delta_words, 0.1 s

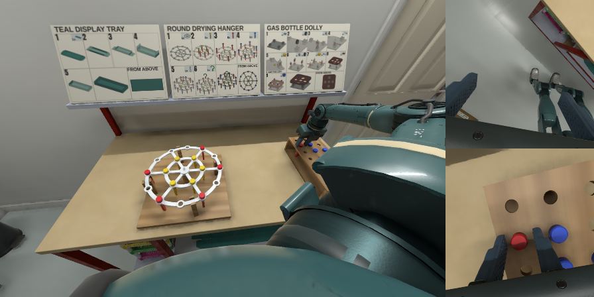R 404 488 583, -2 98 21, 99 0 12, 35. L -545 250 -27, 0 100 0, 79 0 61, 110. Base. Head -37 42. Camera 1412, 0 67 75, 100 0 0

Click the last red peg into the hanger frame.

R right 0 close 35 L right 0 B500500500 E500500
